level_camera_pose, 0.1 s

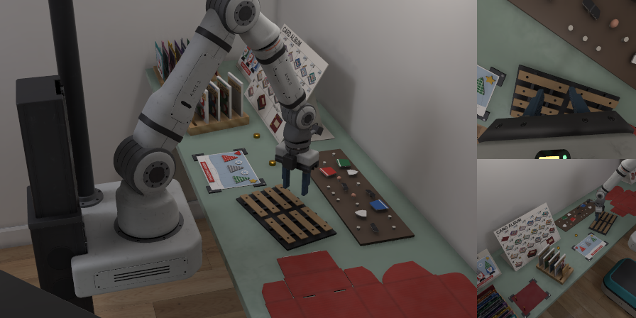R 158 977 1604, 0 100 1, 79 0 -61, 50. Base. Camera 1035, 0 48 87, 100 0 0
R540744651500600501579500439050 B500500500

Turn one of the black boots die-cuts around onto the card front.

R553744642501600500565499424050
